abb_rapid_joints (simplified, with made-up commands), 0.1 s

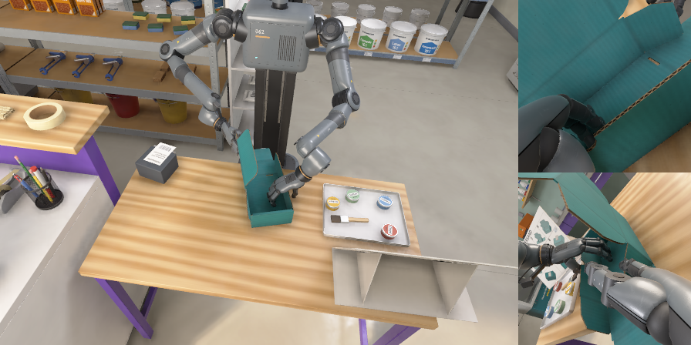R joints -2 64 -38 127 112 -12 35, 404 -55 896, -13 99 -6, 93 10 -36, 49, tips 71 87 86, 34 145 93, 6 158 95, -22 148 93. L joints 42 27 -34 71 69 -69 -47, 639 103 820, -1 3 -100, -29 96 3, 65, tips 17 -5 123, 27 -88 125, 6 -87 124, -16 -88 121. Torso joints 672. Base. Camera 1391 76 1752, -68 -6 -73, -13 99 3
T_ROB_R: MoveAbsJ [-1.8,63.6,-37.5,127.2,112.0,-12.5,35.5], v10, fine, tool0;
T_ROB_R: g_MoveTo 48.8;
T_ROB_R: Set_thumb [71.0,86.6,86.4];
T_ROB_R: Set_index [33.7,145.5,93.0];
T_ROB_R: Set_middle [5.6,158.3,94.8];
T_ROB_R: Set_ring [-22.3,147.9,92.7];
T_ROB_L: MoveAbsJ [41.6,26.8,-33.8,71.2,68.8,-68.6,-46.5], v10, fine, tool0;
T_ROB_L: g_MoveTo 65.5;
T_ROB_L: Set_thumb [16.9,-5.4,123.4];
T_ROB_L: Set_index [27.3,-87.8,124.6];
T_ROB_L: Set_middle [5.6,-87.1,124.2];
T_ROB_L: Set_ring [-16.3,-88.1,120.9];
Set_torso [671.6];
Set_base [0.0,0.0,0.0];

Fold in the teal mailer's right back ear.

T_ROB_R: MoveAbsJ [16.1,70.0,-58.4,129.4,115.3,4.7,39.0], v1000, fine, tool0;
T_ROB_R: g_MoveTo 47.7;
T_ROB_R: Set_thumb [70.2,86.9,86.4];
T_ROB_R: Set_index [33.5,145.6,92.8];
T_ROB_R: Set_middle [5.6,155.3,98.8];
T_ROB_R: Set_ring [-22.5,148.0,92.8];
T_ROB_L: MoveAbsJ [41.9,26.4,-34.2,70.1,68.7,-68.6,-46.8], v50, fine, tool0;
T_ROB_L: g_MoveTo 68.6;
T_ROB_L: Set_thumb [17.0,-5.5,123.5];
T_ROB_L: Set_index [27.2,-89.2,124.6];
T_ROB_L: Set_middle [5.6,-91.7,125.1];
T_ROB_L: Set_ring [-16.0,-87.6,121.1];
